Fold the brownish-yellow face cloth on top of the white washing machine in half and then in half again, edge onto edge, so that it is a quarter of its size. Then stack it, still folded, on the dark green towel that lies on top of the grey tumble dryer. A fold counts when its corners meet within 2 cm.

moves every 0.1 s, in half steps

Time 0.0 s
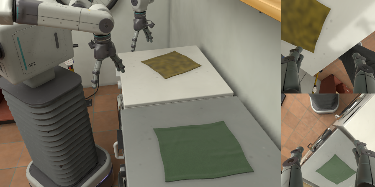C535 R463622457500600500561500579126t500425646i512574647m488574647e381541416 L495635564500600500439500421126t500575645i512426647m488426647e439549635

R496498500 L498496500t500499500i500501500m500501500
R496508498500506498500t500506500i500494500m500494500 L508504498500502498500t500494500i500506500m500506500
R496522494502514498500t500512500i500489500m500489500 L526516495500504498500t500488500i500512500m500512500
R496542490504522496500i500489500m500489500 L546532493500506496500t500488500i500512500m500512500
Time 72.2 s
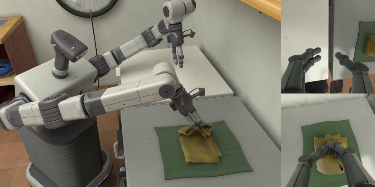C535 R547651417554584493498493400000t500493646i512504646m488509648e424625410 L539633501513598484508483402036t500527645i512474647m488474647e508632582

R481486577482488500500
R482496574485488501500
R483504572487490500500
R483512567488490499500e503490519
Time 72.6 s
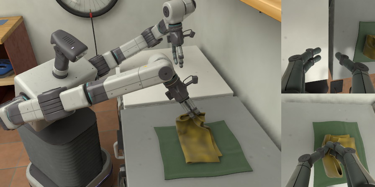C535 R545650431555583489505484401000t500493645i512504646m488509648e423620413 L539633501513598484508483402036t500527645i512474647m488474647e508632582

R482516565487490497500e503488519
R484516557490492498500
R486520552493492499500
R489520544
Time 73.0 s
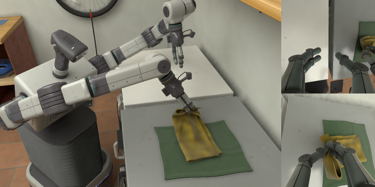C535 R543655444556582486511476404000t500493645i512504646m488508648e422617416 L539633501513598484508483402036t500527645i512474647m488474647e508632582

R489518537497496499500
R491512527
R491508518497498499500
R493502508
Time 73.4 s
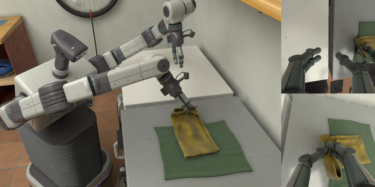C535 R542658450557581485512474404000t500493645i512504646m488508648e423617418 L539633501513598484508483402036t500527645i512474647m488474647e508632582

R496498502500498500500
R497496499
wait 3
R497496499
hold
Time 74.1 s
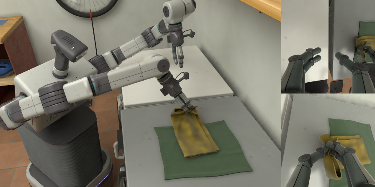C535 R542658450557581486513475404000t500493645i512504646m488508648e423617417 L539633501513598484508483402036t500527645i512474647m488474647e508632582

hold
R497496499
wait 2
Re509516500
Re516534492
Re521546489
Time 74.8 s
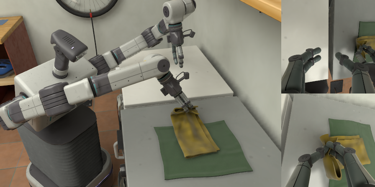C535 R542658450557581486513475404000t500493645i512504646m488508648e424619417 L539633501513598484508483402036t500527645i512474647m488474647e508632582

R497498499e524554490 Le504502494
Re523556493
Re522556495
Re522556500
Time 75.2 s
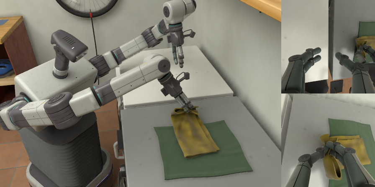C535 R542658449557581486513475404000t500493645i512504646m488508648e427629414 L539633501513598484508483402036t500527645i512474647m488474647e508632582

Re521558503
Re519554506
Re518554509
Re518556513
